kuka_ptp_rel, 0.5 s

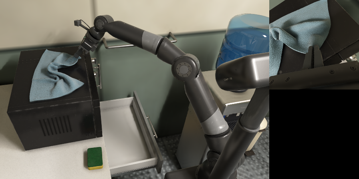R joints -22 39 36 49 -6 61 155, 621 552 1227, 21 61 -77, 95 -32 0, 4. Camera -358 540 1824, 73 -22 -65, -25 -97 4

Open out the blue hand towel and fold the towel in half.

PTP_REL {A1 -6.54, A2 7.53, A3 -1.19, A4 -17.89, A5 -0.46, A6 -2.38, A7 1.59}
GRIP(5.4)
